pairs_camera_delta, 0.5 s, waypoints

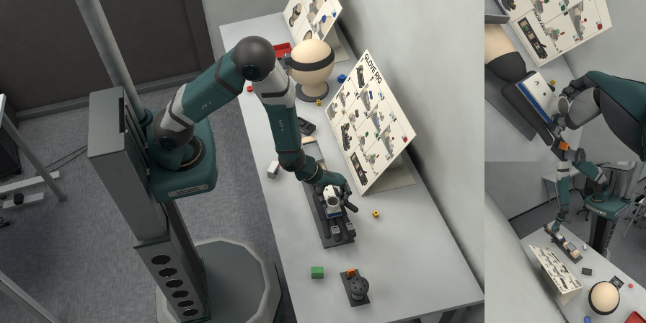R 278 123 1459, 17 82 54, 96 -26 9, 32, tips 17 20 124, 24 68 125, 6 66 125. Base. Camera 1383, -13 -62 -78

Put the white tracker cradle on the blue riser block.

position x=+1 y=-1 z=+0 rotation rx=+0.0 ry=+0.0 rz=-0.1 grip=-15 thumb thumb_x=+1 thumb_y=+27 thumb_z=-8 index index_x=-2 index_y=-14 index_z=-4 middle middle_x=+0 middle_y=-11 middle_z=-4 | base forward=+0 left=+0 turn_left=+0.0
